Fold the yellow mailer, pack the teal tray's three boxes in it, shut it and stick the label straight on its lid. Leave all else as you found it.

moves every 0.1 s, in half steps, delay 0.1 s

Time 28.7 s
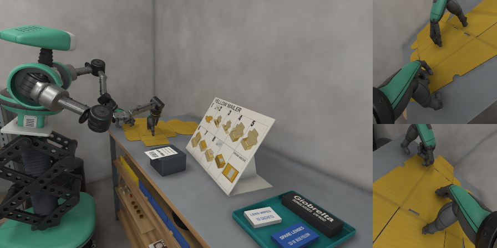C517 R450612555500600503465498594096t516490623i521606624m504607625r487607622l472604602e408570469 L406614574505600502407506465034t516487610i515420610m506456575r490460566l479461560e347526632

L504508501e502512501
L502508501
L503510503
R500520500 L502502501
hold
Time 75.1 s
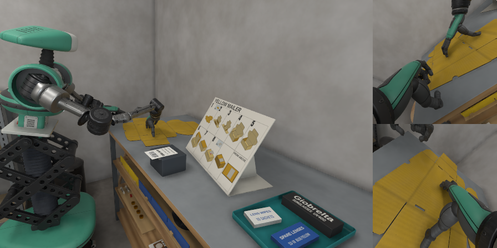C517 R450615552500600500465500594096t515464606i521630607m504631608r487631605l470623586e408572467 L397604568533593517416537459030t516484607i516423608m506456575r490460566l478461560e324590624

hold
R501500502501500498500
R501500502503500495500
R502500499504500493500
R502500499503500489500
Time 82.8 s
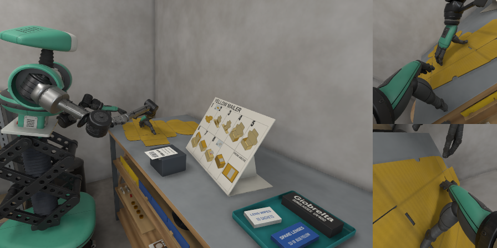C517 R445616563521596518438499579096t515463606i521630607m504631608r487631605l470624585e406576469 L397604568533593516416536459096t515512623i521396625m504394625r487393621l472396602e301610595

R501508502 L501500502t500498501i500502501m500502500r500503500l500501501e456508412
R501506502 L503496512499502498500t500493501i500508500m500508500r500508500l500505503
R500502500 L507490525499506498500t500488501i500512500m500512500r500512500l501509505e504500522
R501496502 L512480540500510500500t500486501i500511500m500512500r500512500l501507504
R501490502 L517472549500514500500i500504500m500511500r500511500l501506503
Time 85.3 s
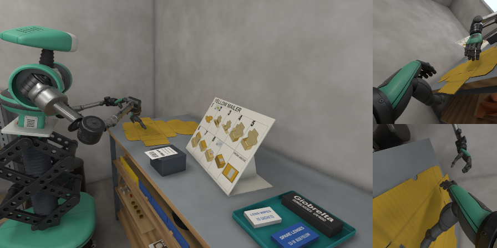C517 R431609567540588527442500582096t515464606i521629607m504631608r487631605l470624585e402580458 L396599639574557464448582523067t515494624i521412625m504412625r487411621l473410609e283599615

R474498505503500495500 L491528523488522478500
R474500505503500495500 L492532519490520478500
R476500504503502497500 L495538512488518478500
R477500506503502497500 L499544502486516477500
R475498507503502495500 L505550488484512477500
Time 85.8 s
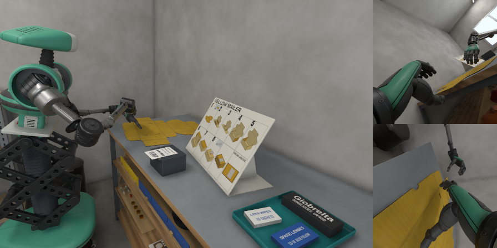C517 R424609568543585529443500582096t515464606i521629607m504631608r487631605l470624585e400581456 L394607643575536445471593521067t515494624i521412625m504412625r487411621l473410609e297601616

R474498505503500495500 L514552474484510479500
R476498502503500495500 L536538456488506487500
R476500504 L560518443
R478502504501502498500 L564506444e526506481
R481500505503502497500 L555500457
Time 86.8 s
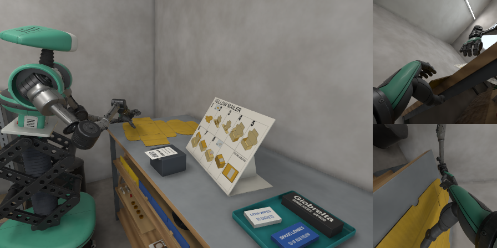C517 R415609570548582531445500583096t515464606i521629607m504631608r487631605l470624585e398584455 L411616627576521438484598513067t515494624i521412625m504412625r487411621l473410609e317603610

hold
Lt500498500i500502500m500502500r500502500l500502500
L500498500t500495500i500505500m500505500r500505500l500505500
Lr500505500
Lt500495500i500505500m500505500r500505500l500505500
Lt500496500i500505500m500505500r500505500l500506500
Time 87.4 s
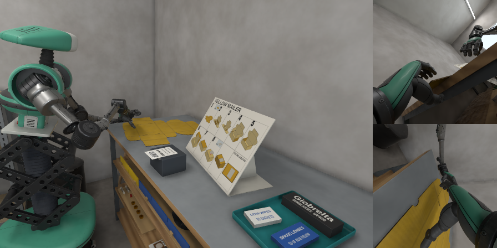C517 R415609570548582531444500583096t515464606i521629607m504631608r487631605l470624585e398584455 L411616627576521438484598513058t515490624i521417625m504416625r487416621l473415609e317603610

Lt500496500i500505500m500505500r500505500l500506500
Lt500496500i500505500m500505500r500505500l500505500
Lt500496500i500505500m500505500r500505500l500506500
Lt500496500i500505500m500505500r500505500l500506500
Lt500496500i500505500m500505500r500505500l500505500
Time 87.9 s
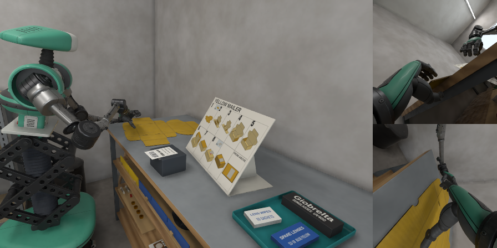C517 R415609570548582531445500583096t515464606i521629607m504631608r487631605l470624585e398584455 L411616627576521438484598513045t515484624i521425625m504424625r487423621l473424609e316603610

Lt500496500i500505500m500505500r500505500l500505500
Lt500496500i500505500m500505500r500505500l500505500
Lt500496500i500505500m500505500r500505500l500505500
Lt500495500i500505500m500505500r500505500l500505500
Lt499495500i500505500m500505500r500505500l500505500
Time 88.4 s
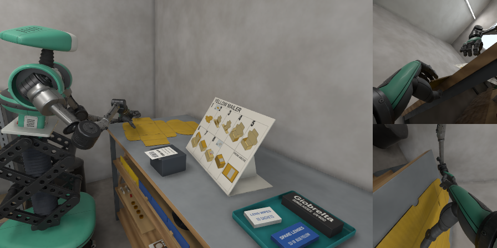C517 R415609570548582531445500583096t515464606i521629607m504631608r487631605l470624585e398584455 L411616627576521438484598513031t516478624i521432625m504432625r487431621l472432609e316603610

Lt499495500i500505500m500505500r500505500l500505500
Lt500495500i500505500m500505500r500505500l500505500
Lt500495500i500505500m500505500r500505500l500505500
Lt500495500i500505500m500505500r500505500l500505500
Lt500495500i500506500m500505500r500505500l500505500
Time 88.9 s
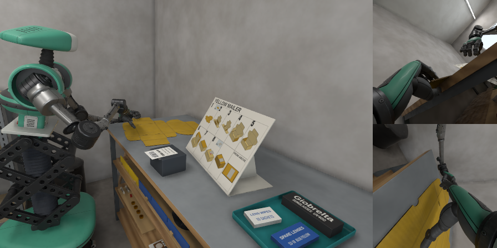C517 R415609570548582531445500583096t515464606i521629607m504631608r487631605l470624585e398584455 L411616627576521438484598513016t515470625i521440626m504440625r487439622l472440609e316603610

Lt500495500i500506500m500505500r500505500l500505500
Lt500495500i500506500m500505500r500505500l500505500
Lt500495500i500501500m500501500r500505500
Lt500494500i500500499r500505500
Lt500494500m500499499
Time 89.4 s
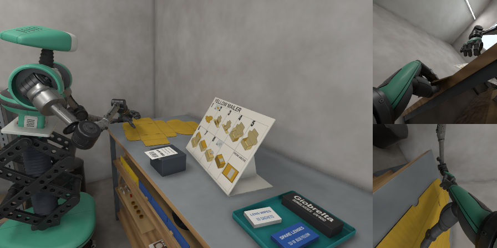C517 R415609570548582531444500583096t515464606i521629607m504631608r487631605l470624585e398584455 L411615627576521438484598513004t515463625i521445626m504444626r487446622l472447609e316603610

L500500500t500494499r500500499
Lt501490496i500508498m500504499r501503499l500502500
L500498500t502480491i499514495m500507498r501505498
L500496500t504471485i498519492m500510496r501506497
Lm501508496r501506497
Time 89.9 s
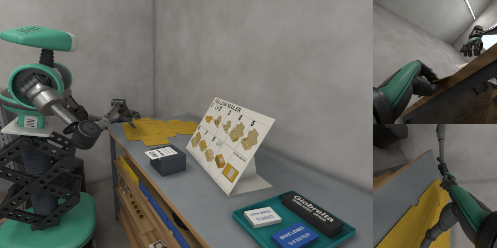C517 R415609570548582531445500583096t515464606i521629607m504631608r487631605l470624585e398584455 L411615627576521438484598513000t515460624i521446626m504445625r487447622l472449609e316603610

L500498500l500501500
L500498500i503517493r501504498
L500496500
hold
hold
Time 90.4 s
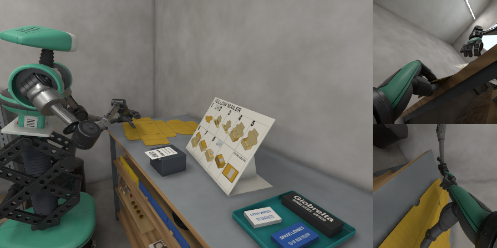C517 R415609570548582531445500583096t515464606i521629607m504631608r487631605l470624585e398584455 L411615627576521438484598513000t515459624i519447625m505446625r488447621l472450609e316603610

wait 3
L498498501
L498496499
hold
hold
L498500501
L492500502
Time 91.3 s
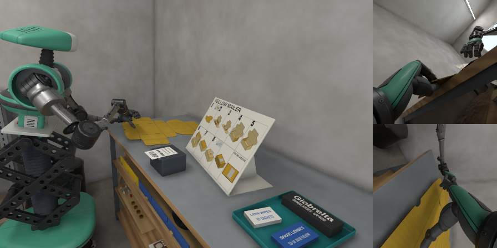C517 R415609570548582531445500583096t515464606i521629607m504631608r487631605l470624585e398584455 L411614626576521438484598513000t515459624i519447625m505446625r488447621l472450609e316603609

L484500502
L476500502500496500500
L468500502t502471485m500508496r500503499
L458498505500494500500
L452498506500494500500
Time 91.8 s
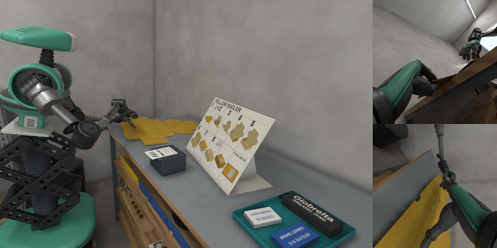C517 R415609570548582531444500583096t515464606i521629607m504631608r487631605l470624585e398584455 L405614627577521440484598513000t515459624i519447625m505446625r488447621l472450609e311605608

L448500505498494501500
L450500505498494501500
L450500505500492500500
L450498505500492500500e449504486
L447498503500494500500
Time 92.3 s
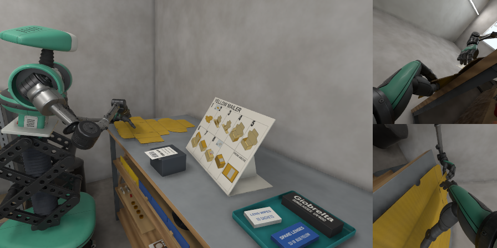C517 R415609570548582531444500583096t515464606i521629607m504631608r487631605l470624585e398584455 L392614629581521445483598512000t515459624i519447625m505446625r487447622l472450609e298607603

L447498503500494500500
L448500505498494501500
L450500505498494501500
L450500505500494500500
L450498505500494500500
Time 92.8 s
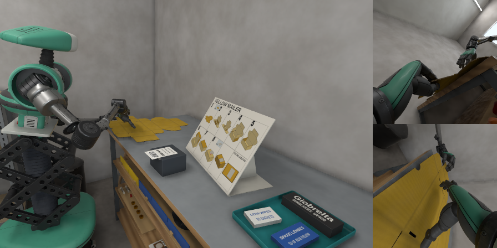C517 R415609570548582531444500583096t515464606i521629607m504631608r487631605l470624585e398584455 L379614630584521450482598511000t515459624i519447625m505446625r487447622l472450609e287608599

L450498505500494500500t502472486
L451500502500494500500e461492485
L457500503500494500500
L464500505498496501500
L474498503498496501500
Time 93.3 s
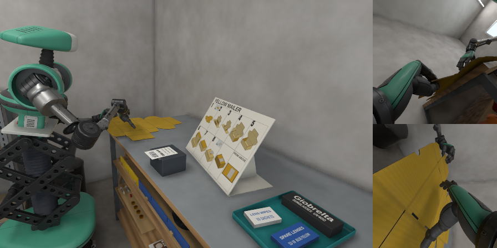C517 R415609570548582531444500583096t515464606i521629607m504631608r487631605l470624585e398584455 L368614631587521455482598510000t515459624i519447625m505446625r487447622l472450609e277606594

L482498503
L490498501
hold
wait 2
Lt501485494i501510496m500504498r500502499
Lt501500500i500501500m500501500r500501500
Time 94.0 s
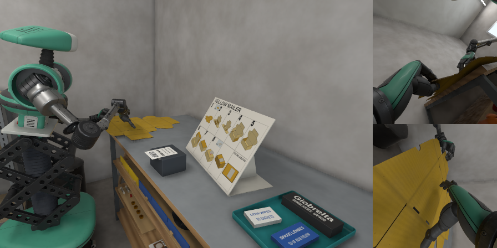C517 R415609570548582531444500583096t515464606i521629607m504631608r487631605l470624585e398584455 L363614632588521456481598509000t515459624i519447625m505446625r487447622l472450609e275606592

Lt500501500i500499500m500499500r500499500l500499500
Lt500501500i499498500m500498500r500498500l500498500
Lt500500499i499497500m500497500r500497500l500497500
Lt500501499i499497500m500497500r500497500l500496500
Lt500508500i500491500m500491500r500491500l500487500
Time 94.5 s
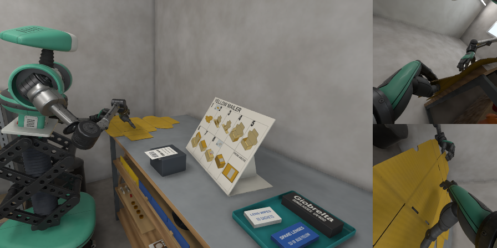C517 R415609570548582531445500583096t515464606i521629607m504631608r487631605l470624585e398584455 L363614631587521456481598509003t515462624i518444626m505444625r487445622l472448609e274606592

Lt500514500i502487500m500487500r500485500l500483500
Lt500517500i502483500m500485500r500482500l499483501
Li502488500m500488500l500489500
Lt500507500l501491500
Li501498500
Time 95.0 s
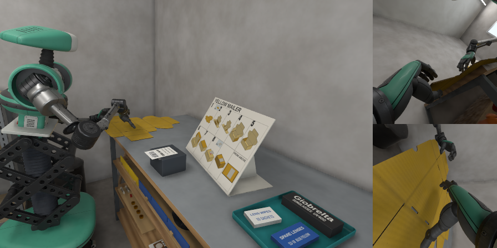C517 R415609570548582531445500583096t515464606i521629607m504631608r487631605l470624585e398584455 L363614631587521456481598509039t515480624i520426626m505426625r487425622l472427610e274606592

hold
Lm499500500
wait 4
L496500501
L487500505
L476500510502502501500
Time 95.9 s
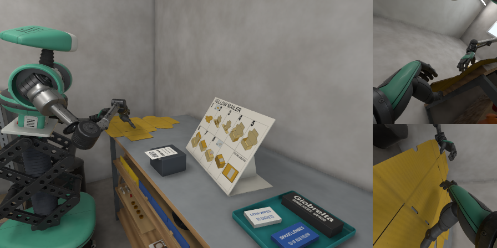C517 R415609570548582531445500583096t515464606i521629607m504631608r487631605l470624585e398584455 L363614632587521456481598509042t515482624i521425626m504425625r487424622l473422610e274606592

L467500515503502503500
L458502523503502505500
L452502531502504508500
L456502538504506509500
L465500542507508513500
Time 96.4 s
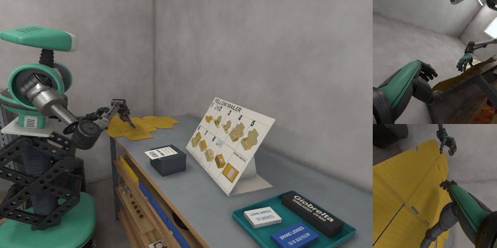C517 R415609570548582531444500583096t515464606i521629607m504631608r487631605l470624585e398584455 L353614637585526455477597512042t515482624i521425626m504425625r487424622l473422610e271603595

L478500543510510516500e491476552
L490500540511510518500
L499500537511510518500
L506498538511510518500
L511498536510510516500
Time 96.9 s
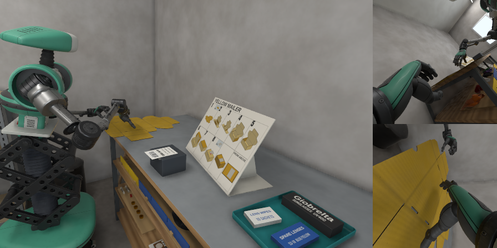C517 R415609570548582531445500583096t515464606i521629607m504631608r487631605l470624585e398585455 L348615647578540451466592521042t515482624i521425626m504425625r487424622l473422610e270598608

L516496531510508514500
L519498524509506510500
L517498518506504509500
L513498511503502505500
L505498505
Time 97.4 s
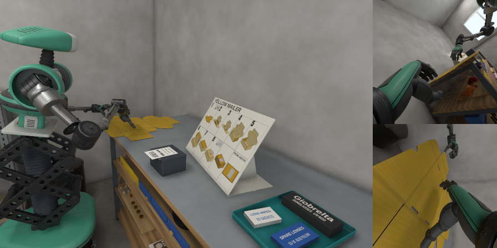C517 R415609570548582531445500583096t515464606i521629607m504631608r487631605l470624585e398584455 L352615655568553449458585531042t515482624i521425626m504425625r487424622l473422610e274593618

hold
hold
hold
Lt504498501i500496500m500499501
Lt528485499i501478499m500489502r500495501l499499500
Lt548463486i503458491m500460501r499476500l497491498
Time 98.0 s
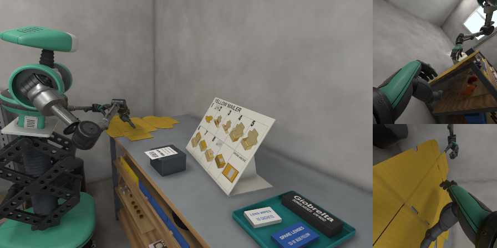C517 R415609570548582531445500583096t515464606i521629607m504631608r487631605l470624585e398584455 L353615655568553450457585531043t518481625i521422626m504424625r487424622l473422610e275593619

Lt548444469i505444477m500440490r497456494l493477493
Lt521436456i504458476m501439476r496444480l490464483
Lt495448462i503475481r497457477l491465478
Lt484468476i501489490m501484486l495481486
Lt489487490i501495495m500494494r499491491l498493493
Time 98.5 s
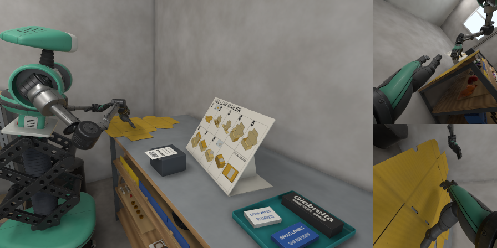C517 R415609570548582531444500583096t515464606i521629607m504631608r487631605l470624585e398584455 L353615655568553450457585531037t569409583i526362602m504353608r483364607l462386594e275593619

Lt493496499m500497497l499497496
L506500500501500502500
R500500500 L515500502503500503500i500501500
R500502500 L529500507505502505500i500501500e515490517
R498504501 L542500510506502507500t501500500i500497496
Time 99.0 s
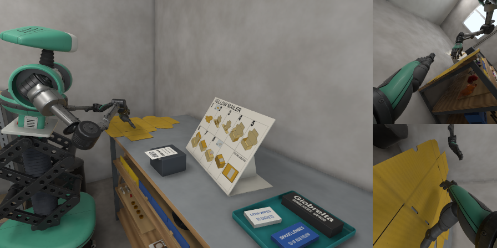C517 R415609570548582531445500583096t515464606i521629607m504631608r487631605l470624585e398584455 L355616655567555450456584533028t556396575i526360602m504347602r482356598l460377585e275593619

R498506501 L555498513506502509500
R498506501 L568504513509502512500
R500506500 L574506516512502513500t499500500
R498506501 L576510513512502515500t498499500
R498506501 L575512511515502517500
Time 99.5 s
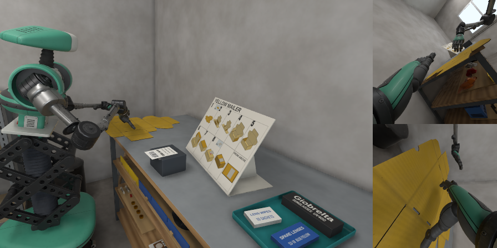C517 R415611570548582531445500583096t515464606i521629607m504631608r487631605l470624585e397585455 L371617659560564453449576540029t557397574i526360601m504347602r482356598l460377585e285590626

R498504501 L576516507515502517500t500499500
R499506498 L574522506515502517500t500500499
R498506499 L571532502515502517500t501500500
R498506499 L563544502512504513500
R498506501 L551558499508506508500
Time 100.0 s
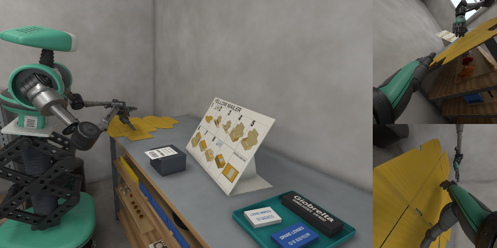C517 R415612570548582531445500583096t515464606i521629607m504631608r487631605l470624585e397585455 L389624661548578460440562550028t557397574i526360601m504347602r482356598l460377585e302587632

R498506501 L544560493505506505500
R498506501 L543558481505508503500
R498504501499502498500 L542542464504510501500t498499500
R499506498 L544524447502512499500
R498504499 L539510444500512500500
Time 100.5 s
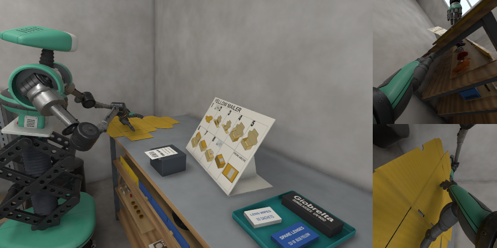C517 R414614570548582531445501583096t515464606i521629607m504631608r487631605l470624585e396586455 L400637657543581459442559556028t557396574i526360601m504347602r482356598l460377585e323583631

R499504498 L534500450500508500500t501500500
R500502500 L527498460500506500500
R500502500 L519500468500504500500
R498500501 L511500480500502500500t499500500
L504500491
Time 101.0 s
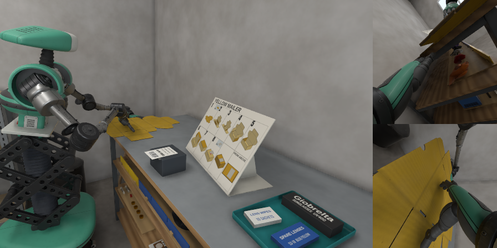C517 R414615570549582531445501584096t515464606i521629607m504631608r487631605l470624585e396586454 L408638645539581457446558560028t557396574i526360601m504347602r482356598l460377585e326586627

Lt499500500
L500498500
hold
R500504500 Lt499499500
R500508500 Lt501500500
R499514498 Lt501500500
